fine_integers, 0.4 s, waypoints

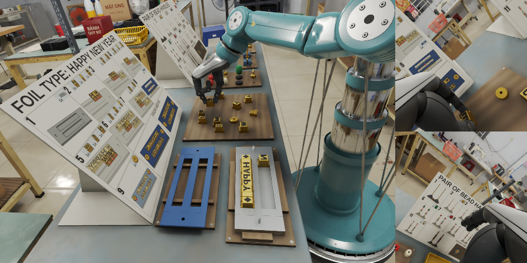R 464 -89 320, 0 0 -100, 100 0 0, 96, tips 15 -12 123, 21 106 124, 4 106 125. L 423 234 51, 0 0 -100, -97 -25 0, 6, tips 15 -31 125, 16 -60 126, 7 -45 65. Base. Camera 170 821 379, 38 -73 -56, -92 -38 -13
46390,-8921,31984,-22204,-22218,5,9600,1503,-1192,12311,2122,10562,12426,404,10615,12531,42279,23355,5107,-24822,19216,-54,608,1484,-3102,12459,1559,-5950,12594,661,-4469,6474,0,0,0

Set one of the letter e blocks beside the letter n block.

46388,-8918,31983,-22207,-22220,8,9600,1501,-1189,12311,2123,10560,12426,403,10614,12531,29895,33418,4989,-24903,19110,-40,0,1515,-3878,12267,1661,-5239,12378,658,-4464,6454,-23,-11,2
